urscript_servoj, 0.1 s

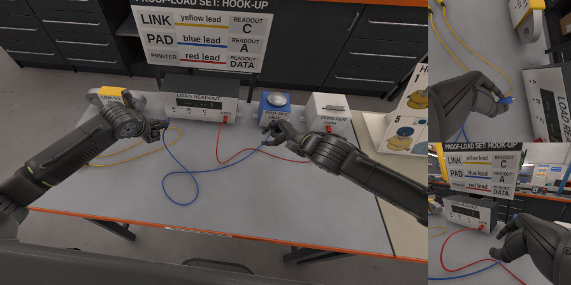R joints 36 54 -62 117 24 -33 84, 501 -95 987, 12 62 -78, 99 1 17, 12, tips 13 22 104, 13 56 105, 5 36 62, -9 34 55, -18 32 50. L joints 22 50 -36 109 42 -66 158, 537 227 951, 62 -64 -45, 1 -57 82, 3, tips 12 -27 105, 14 -49 105, 6 -37 56, -8 -35 49, -18 -35 45. Torso joints 828. Base. Head 7 56. Camera 125 15 1487, 56 6 -83, 12 -99 0
servoj([0.6305, 0.9488, -1.0859, 2.0364, 0.4157, -0.5810, 1.4639]) # right
rq_move(218) # right
set_thumb([0.013, 0.022, 0.104]) # right
set_index([0.013, 0.056, 0.105]) # right
set_middle([0.005, 0.036, 0.062]) # right
set_ring([-0.009, 0.034, 0.055]) # right
set_little([-0.018, 0.032, 0.050]) # right
servoj([0.3876, 0.8708, -0.6359, 1.9050, 0.7270, -1.1443, 2.7662]) # left
rq_move(244) # left
set_thumb([0.012, -0.027, 0.105]) # left
set_index([0.014, -0.049, 0.105]) # left
set_middle([0.006, -0.037, 0.056]) # left
set_ring([-0.008, -0.035, 0.049]) # left
set_little([-0.018, -0.035, 0.045]) # left
set_torso([0.828])
set_base([0.000, 0.000, 0.0000])
set_head([0.1195, 0.9700])

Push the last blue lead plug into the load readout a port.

servoj([0.6288, 0.9580, -1.0856, 2.0336, 0.4217, -0.5672, 1.4624]) # right
set_middle([0.005, 0.037, 0.062]) # right
servoj([0.3926, 0.8634, -0.6405, 1.9083, 0.7178, -1.1548, 2.7725]) # left
rq_move(255) # left
set_thumb([0.013, -0.033, 0.103]) # left
set_index([0.014, -0.043, 0.104]) # left
set_middle([0.006, -0.037, 0.055]) # left
set_little([-0.018, -0.035, 0.044]) # left
set_base([0.000, 0.019, 0.0003])
